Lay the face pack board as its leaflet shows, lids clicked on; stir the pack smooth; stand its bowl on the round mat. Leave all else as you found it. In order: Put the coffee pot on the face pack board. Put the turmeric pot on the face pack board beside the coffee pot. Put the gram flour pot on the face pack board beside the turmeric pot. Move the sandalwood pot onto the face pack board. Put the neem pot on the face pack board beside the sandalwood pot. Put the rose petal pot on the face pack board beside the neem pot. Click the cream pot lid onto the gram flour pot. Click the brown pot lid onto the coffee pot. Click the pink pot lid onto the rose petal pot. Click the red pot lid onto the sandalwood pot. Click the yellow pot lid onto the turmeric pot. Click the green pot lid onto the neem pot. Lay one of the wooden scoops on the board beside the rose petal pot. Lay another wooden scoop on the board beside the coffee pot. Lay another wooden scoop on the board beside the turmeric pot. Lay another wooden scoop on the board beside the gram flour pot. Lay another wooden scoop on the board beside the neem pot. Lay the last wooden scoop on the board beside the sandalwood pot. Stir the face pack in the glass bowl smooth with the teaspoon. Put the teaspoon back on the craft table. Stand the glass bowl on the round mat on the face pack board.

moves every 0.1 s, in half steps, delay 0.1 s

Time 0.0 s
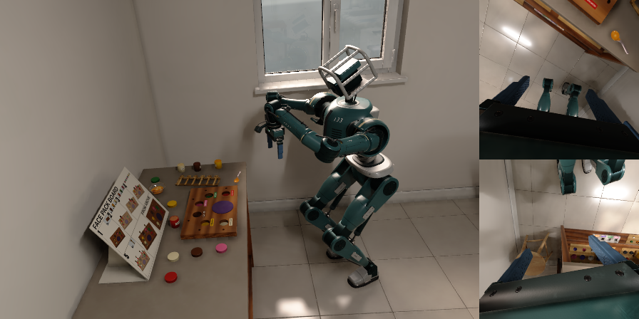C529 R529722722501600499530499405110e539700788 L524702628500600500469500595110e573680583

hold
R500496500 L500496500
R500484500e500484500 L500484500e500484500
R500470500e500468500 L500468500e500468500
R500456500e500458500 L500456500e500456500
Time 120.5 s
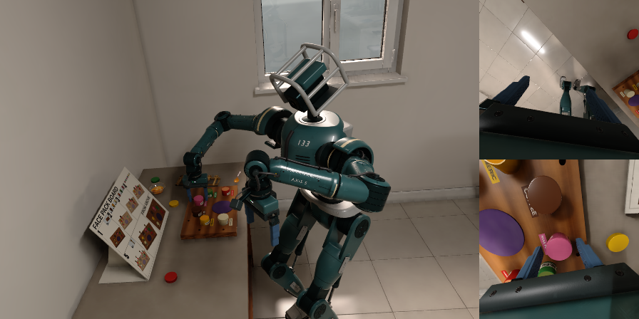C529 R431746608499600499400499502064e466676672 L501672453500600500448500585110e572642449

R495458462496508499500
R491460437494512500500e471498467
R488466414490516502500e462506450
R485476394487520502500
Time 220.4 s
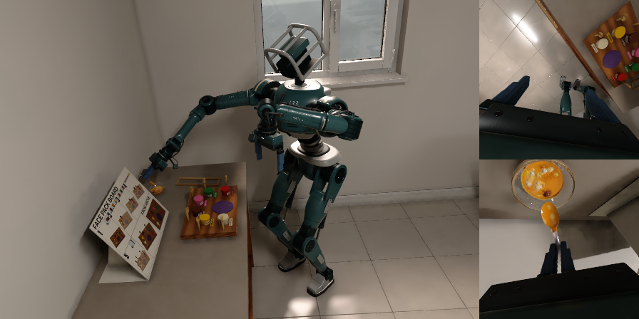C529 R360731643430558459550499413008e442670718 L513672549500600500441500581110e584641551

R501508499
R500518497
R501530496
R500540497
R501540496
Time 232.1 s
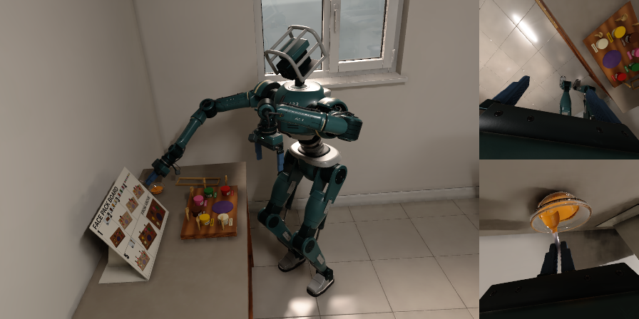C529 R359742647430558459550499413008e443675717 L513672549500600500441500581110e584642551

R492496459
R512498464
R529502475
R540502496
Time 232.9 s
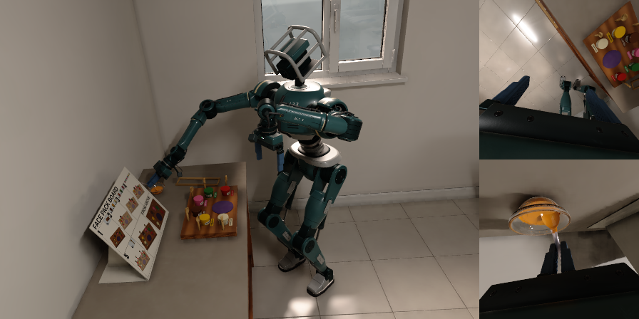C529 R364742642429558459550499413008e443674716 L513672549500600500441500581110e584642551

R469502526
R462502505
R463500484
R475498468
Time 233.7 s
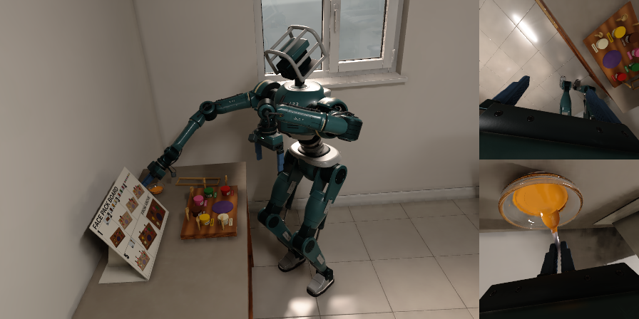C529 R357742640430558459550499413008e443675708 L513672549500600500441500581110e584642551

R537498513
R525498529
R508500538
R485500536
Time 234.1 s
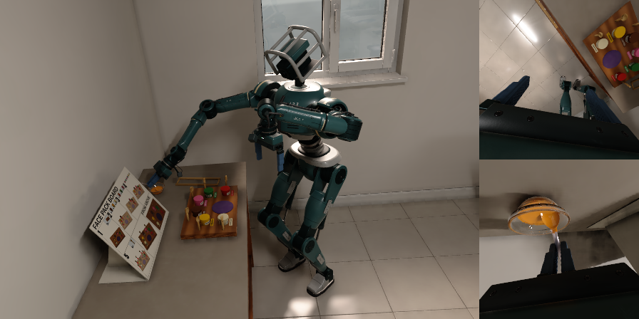C529 R364742642429558459549499413008e443675716 L513672549500600500441500581110e584642551

R468502525
R459500505
R461498485
R478496468
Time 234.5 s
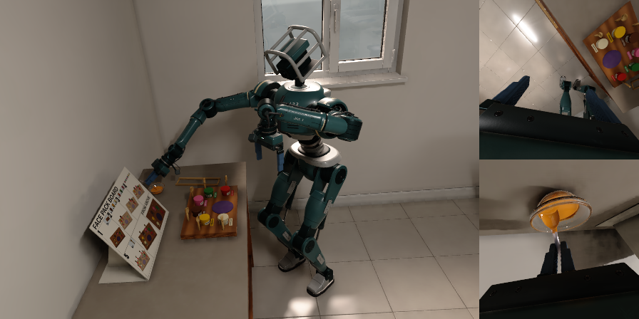C529 R359742647430558459550499413008e443674717 L513672549500600500441500581110e584642551

R496496460
R516500463
R531502474
R538502495
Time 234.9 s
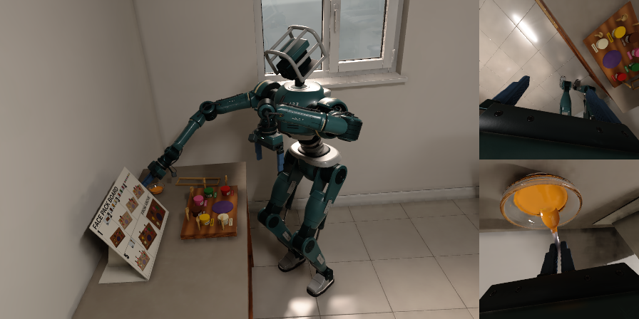C529 R357741640430558459550499413008e443675709 L513672549500600500441500581110e584642551

R537500513
R525498532
R508500541
R484500537
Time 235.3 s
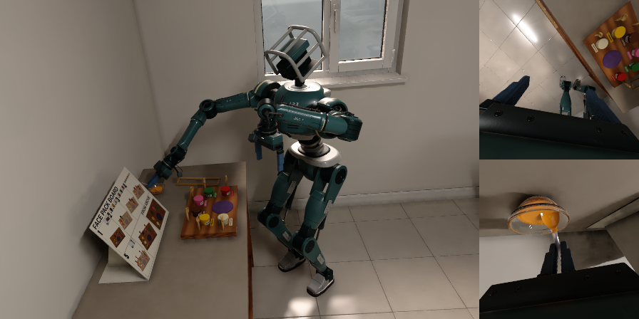C529 R364741642429558459550499413008e443675716 L513672549500600500441500581110e584642551

R472502526
R476500513
hold
hold
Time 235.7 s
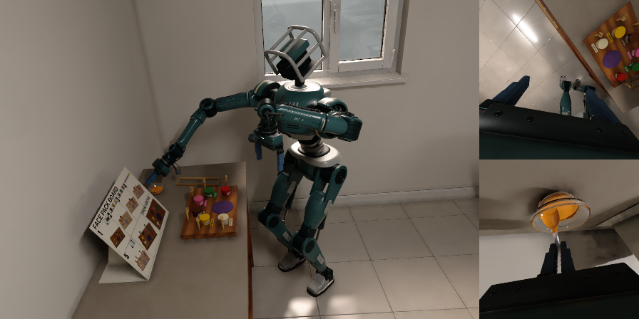C529 R360742647430558459550499413008e443674719 L513672549500600500441500581110e584642551

hold
hold
hold
hold
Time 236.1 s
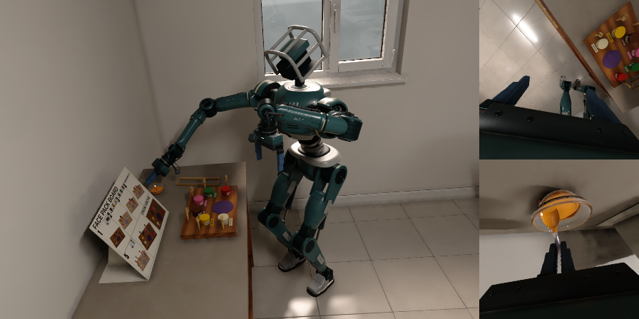C529 R360741647430558459550499413008e443674719 L513672549500600500441500581110e584642551

R499500499
R484502490
R471502481
R477500467
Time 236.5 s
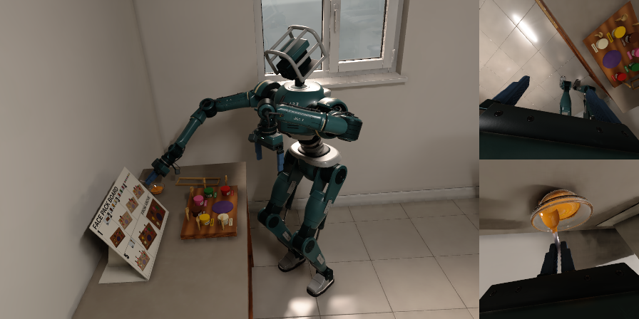C529 R359742647430558459550499413008e443674717 L513672549500600500441500581110e584642551

R492498459
R513500463
R529502478
R537500499
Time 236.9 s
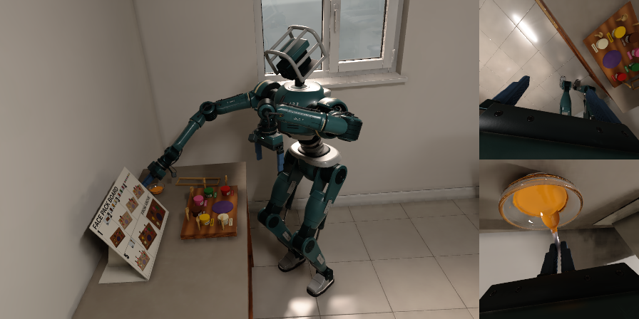C529 R357742640430558459550499413008e443675708 L513672549500600500441500581110e584642551

R536498518
R523498531
R506500537
R485500536e499490518
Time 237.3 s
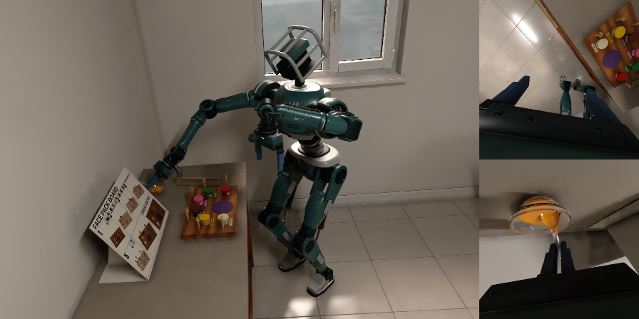C529 R364742642429558459549499413008e443674716 L513672549500600500441500581110e584642551

R471500528
R463498506
R464500488
R477498469
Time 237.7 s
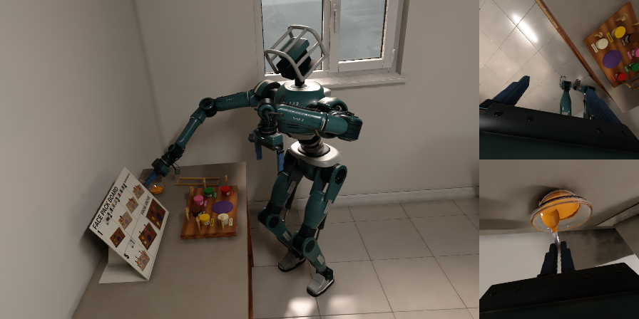C529 R359742647430558459550499413008e443673717 L513672549500600500441500581110e584642551

R495498459
R515500461e504510482
R528502477e500510508
R534502496e496506530
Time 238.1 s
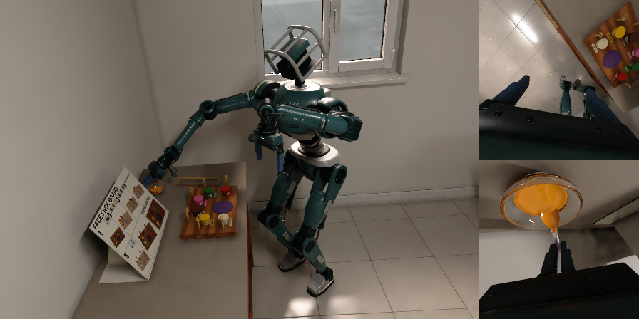C529 R357741640430558459550499413008e443674708 L513672549500600500441500581110e584642551

R533498515
R523500531
R506498537
R485500533
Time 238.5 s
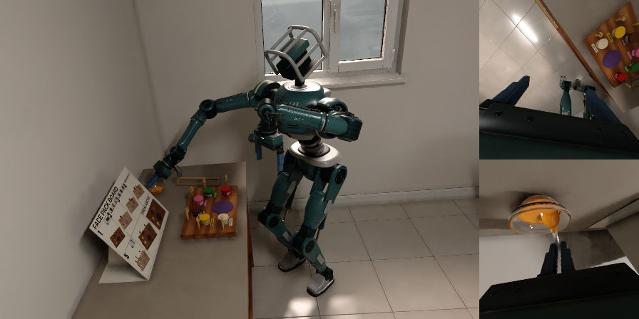C529 R363741642429558459549499413008e443674716 L513672549500600500441500581110e584642551

R471500525
R468500502
R474496481
R491488472
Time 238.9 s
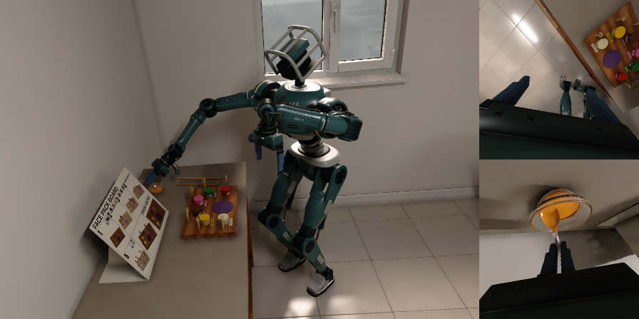C529 R359742647430558459550499413008e443674717 L513672549500600500441500581110e584642551

R504480479
R512472490
R513468498
R506468503
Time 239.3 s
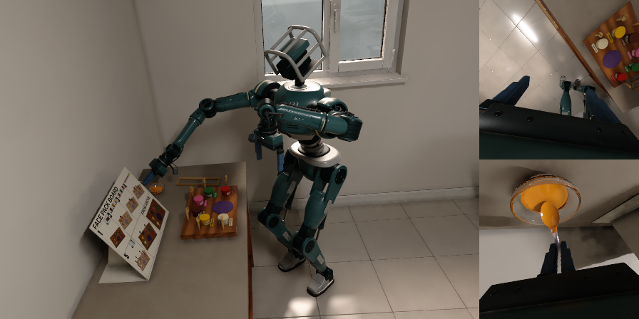C529 R359738642430558459550499413008e442672714 L513672549500600500441500581110e584642551

R502474504
R500480503
R501490501
hold
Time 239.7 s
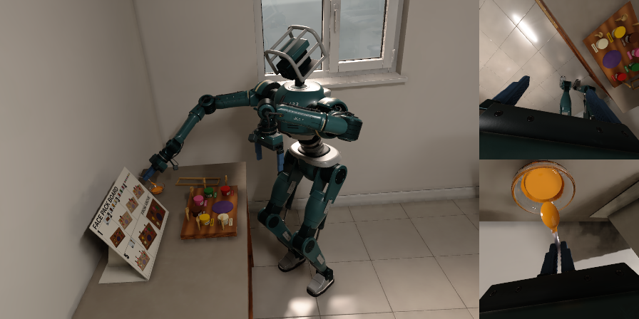C529 R360732643430558459550499413008e442668716 L513672549500600500441500581110e584642551

hold
hold
R506496503501502499500
R514492505503508497500
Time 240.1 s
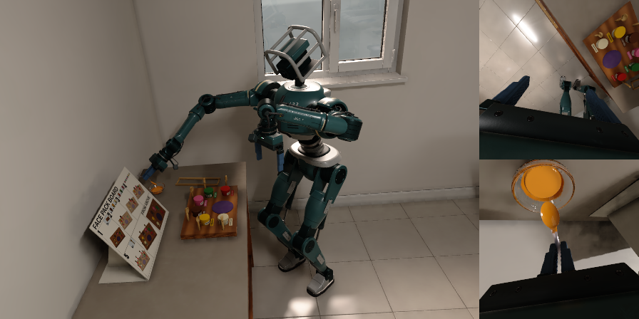C529 R360732643430558459550499413008e442668717 L513672549500600500441500581110e584642551

R530492512503518494500
R547494517504528490500
R571496527505542483500
R588502535507552479500
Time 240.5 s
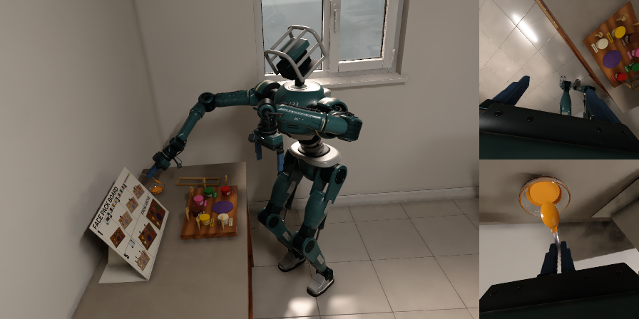C529 R365730645428562469539499408008e442665719 L513672549500600500441500581110e584642551

R606510540505560474500e500480489
R616516541502564472500e500482480
R623518542501566470500
R625522542498568470500
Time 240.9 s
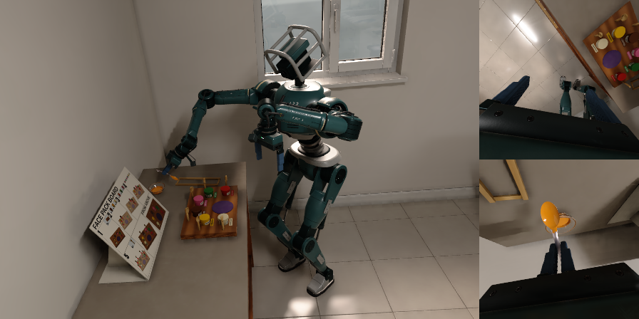C529 R386732653433574499500498400008e442661719 L513672549500600500441500581110e584642551

R624522541494568472500
R621522538491566472500
R621522538487566473500
R620522537485566475500
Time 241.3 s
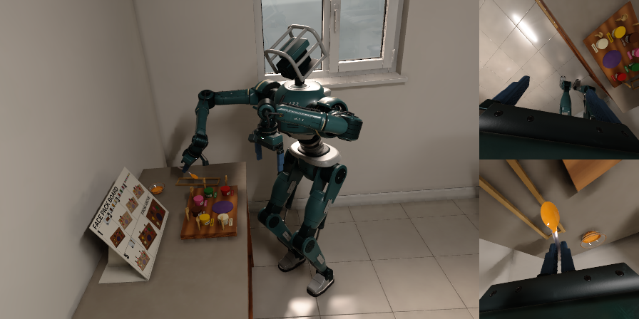C529 R412736661454586522454498411008e442662718 L513672549500600500441500581110e584642551

R621524535483566478500
R625526531480568481500
R624526527477566484500e505520544
R621528524476566485500e507518548
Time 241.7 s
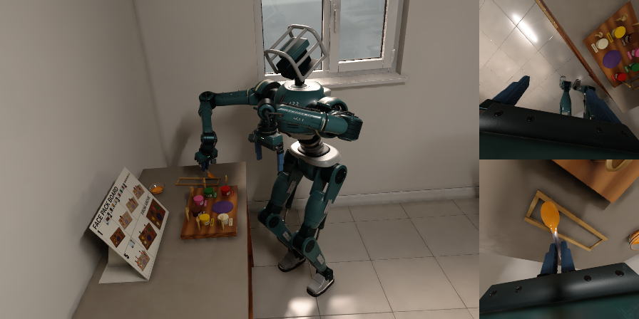C529 R437740668479594526419498441008e442667725 L513672549500600500441500581110e584642551

R618532524474566489500
R615540524474566492500
R601538519474560495500
R585538515477552498500
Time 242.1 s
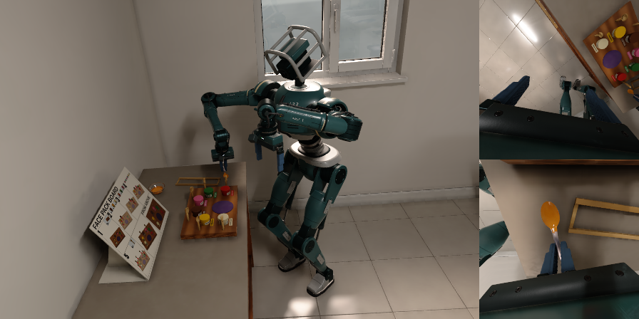C529 R461747673496599514401498485008e444672735 L513672549500600500441500581110e584642551

R565532510482540499500
R545528507487528499500
R524520504494516500500
R509514503
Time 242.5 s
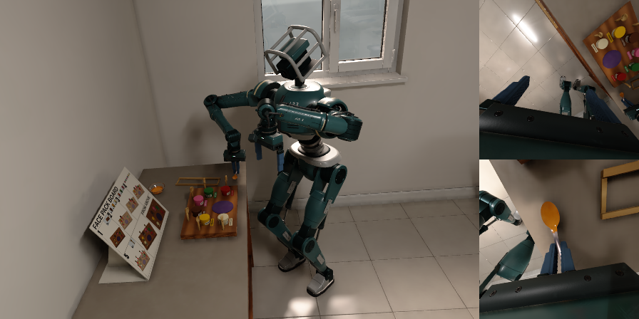C529 R475754675499600501401499515008e447677741 L513672549500600500441500581110e584642551

R501508501500502500500
hold
hold
hold
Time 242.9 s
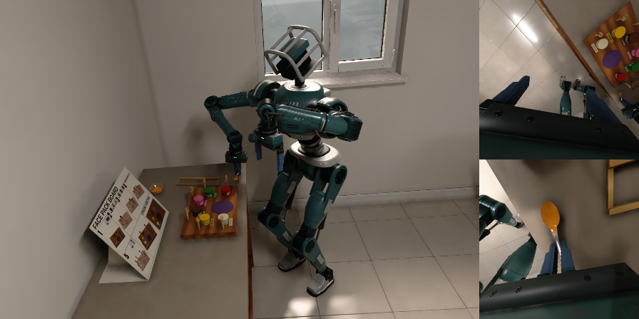C529 R476756676499600500402499518008e447679741 L513672549500600500441500581110e584642551

hold
R500500497
R500504497
R501508499
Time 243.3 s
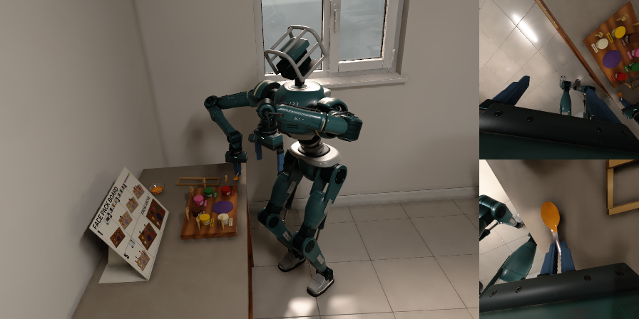C529 R476756675499600500402499518008e447679741 L513672549500600500441500581110e584642551

R503508500
hold
R500502500497500500525
R500502500
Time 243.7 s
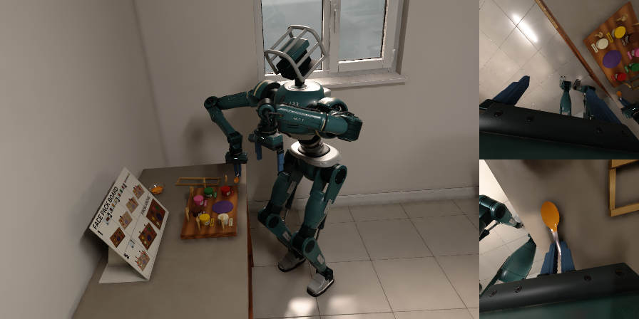C529 R476757675499600501402499518008e447679740 L513672549500600500441500581110e584642551

hold
R500500500500500500500
hold
hold
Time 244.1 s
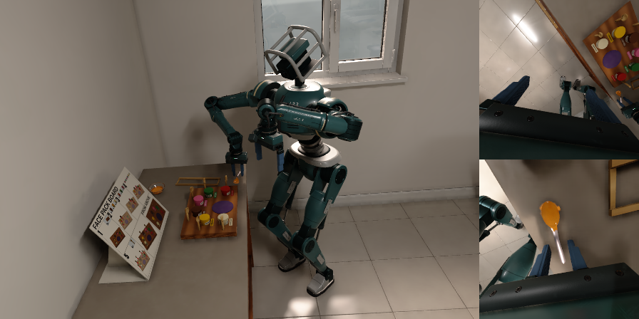C529 R476757675499600500402499518033e447679741 L513672549500600500441500581110e584642551

hold
hold
R497488500
R490474499501502499500
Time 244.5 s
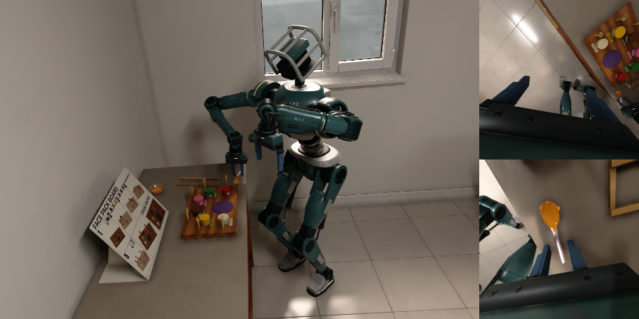C529 R476757675499600500402499518033e447679741 L513672549500600500441500581110e584642551

R469462495506508500500e494472500
R445458489509514503540
R416464478510520504540
R397474471513524507540
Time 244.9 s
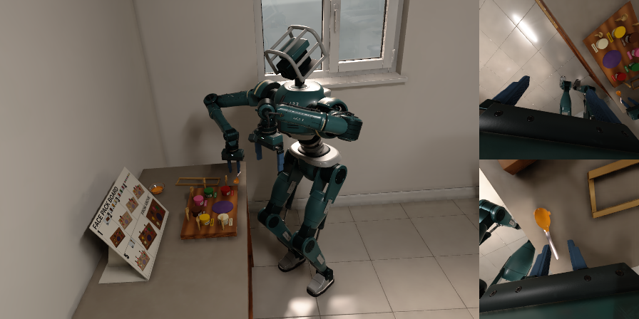C529 R470750674498600503403498523033e446675741 L513672549500600500441500581110e584642551

R386476471513526510540
R385476473510526515540
R383480474506526520540e491482466
R382488476503526523535
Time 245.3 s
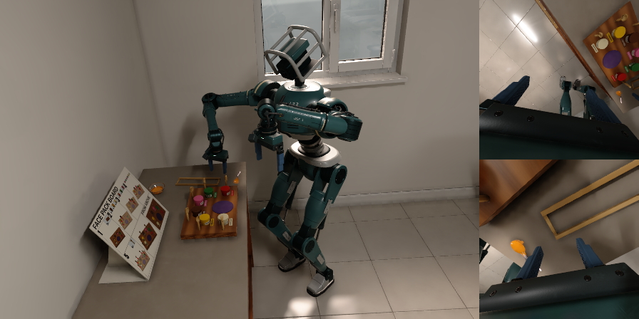C529 R448745668493599512409489540069e444672735 L513672549500600500441500581110e584642551

R382492476499524524500
R382496473494524527500
R382496470488524527500
R379494467482524527500
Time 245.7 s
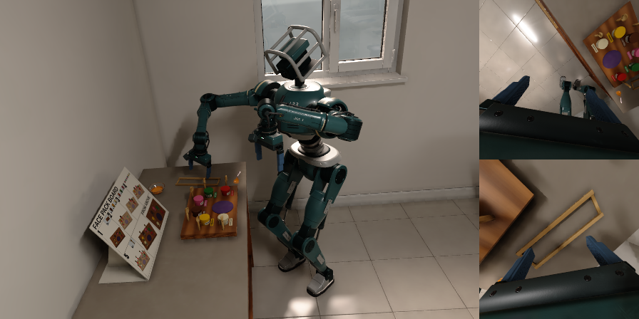C529 R424743663480597514420476555104e443670728 L513672549500600500441500581110e584642551

R380496466477522525500
R382498464471520522500
R383504463465520519500
R386508463462520516500e499516472
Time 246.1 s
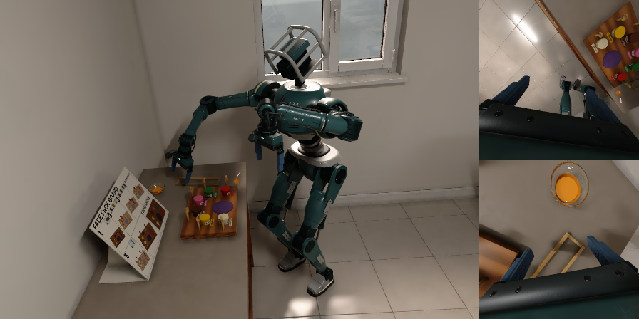C529 R399742656466594504435474571104e443672723 L513672549500600500441500581110e584642551

R389510463461518509500
R400508465460514504500
R426506476468512502500
R453504486479508502500
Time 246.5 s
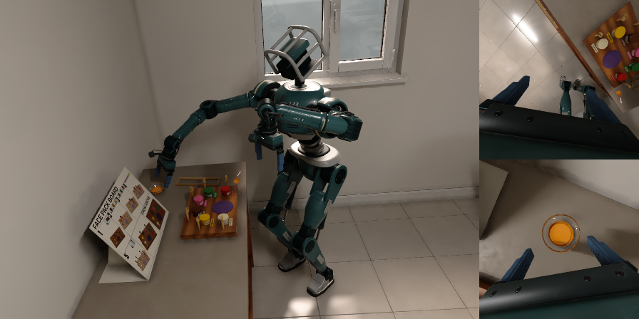C529 R376743648460590484447491584104e443677715 L513672549500600500441500581110e584642551

R477502492489502500500
R491500495
R499500499499500501500
hold
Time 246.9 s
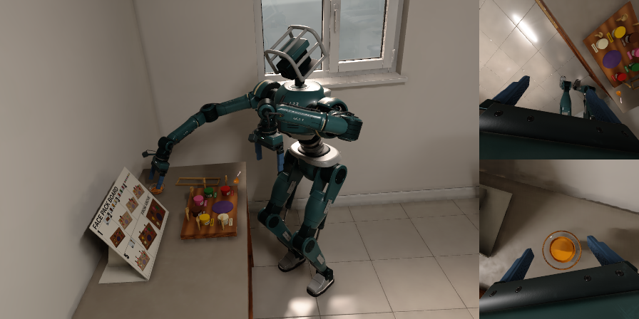C529 R370744646459588477450500586104e444679712 L513672549500600500441500581110e584642551

hold
R501508501
R503518503
R504532504
